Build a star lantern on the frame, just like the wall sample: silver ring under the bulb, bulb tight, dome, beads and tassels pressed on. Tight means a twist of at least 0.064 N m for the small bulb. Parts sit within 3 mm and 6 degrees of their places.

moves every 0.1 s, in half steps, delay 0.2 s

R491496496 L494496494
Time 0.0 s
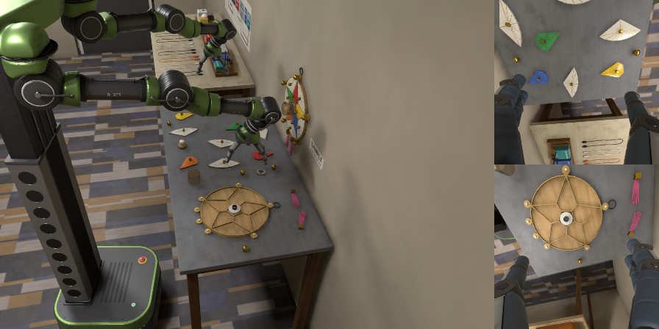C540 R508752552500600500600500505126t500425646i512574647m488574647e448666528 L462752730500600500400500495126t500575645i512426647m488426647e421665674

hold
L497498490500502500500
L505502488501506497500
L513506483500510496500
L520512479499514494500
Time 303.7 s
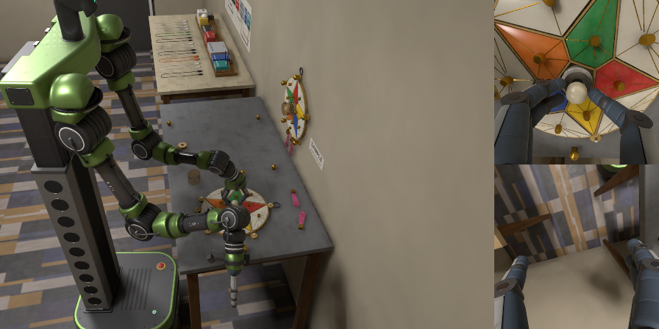C540 R500787439499600500495500600126t500425646i512574647m488574647e423764480 L498815557499600498599501517031t500525646i512477646m488477647e402769591

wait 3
L498498501500492500500
L498500501500470500500
L498500501501446502500
L498498501501430502500
L498498504501424502500
L499498503500422500500
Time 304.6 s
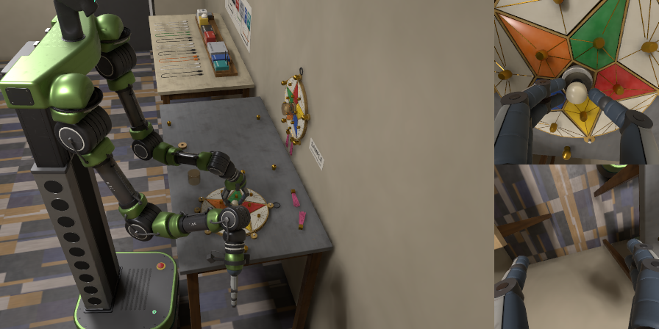C540 R500787439499600500495500600126t500425646i512574647m488574647e423764480 L497815557499600498591502541031t500525646i512477646m488477647e405768589

L497500502501422502500
L498498501501422502500
L498498501501422502500
L498498501501430502500
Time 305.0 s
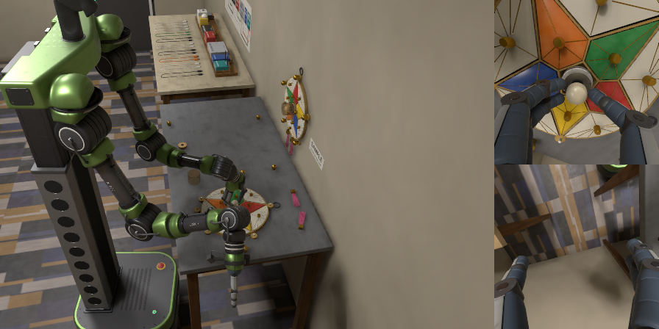C540 R501787439499600500495500600126t500425646i512574647m488574647e423764480 L497815557500600497563502578031t500525646i512477646m488477647e410766585

L498498501501454502500
L498498501
hold
hold
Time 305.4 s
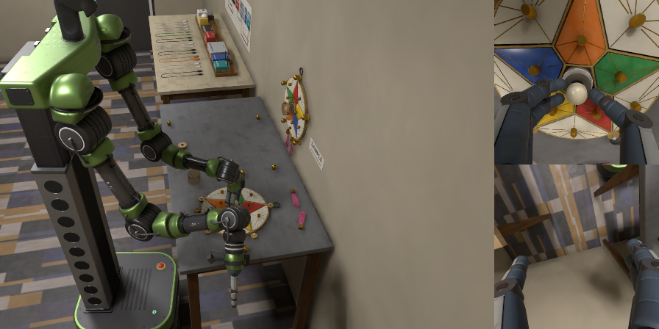C540 R501787439499600500495500600126t500425646i512574647m488574647e423764480 L498815557500600498536502593031t500525646i512477646m488477647e415763582

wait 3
Lt500495500i500504500m500505500
hold
Lt500495500i500504500m500505500
Lt500500499i500504500m500505500
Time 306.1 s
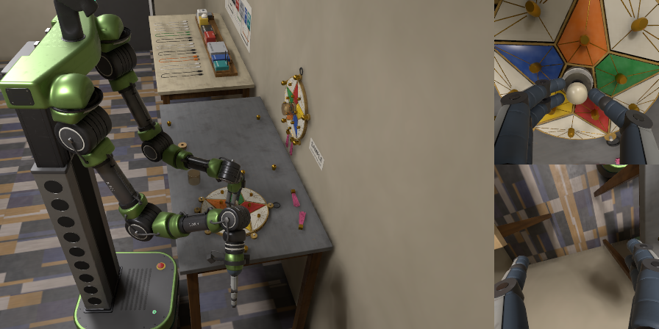C540 R501787439499600500495500600126t500425646i512574647m488574647e423764480 L498815557499600498535502594026t500522646i512479646m488479647e415763582

Lt500501500i500504500m500505500
Li500504500m500505500
Li500504500m500501500
Li500504500
Lt500497499i500501500m500503499
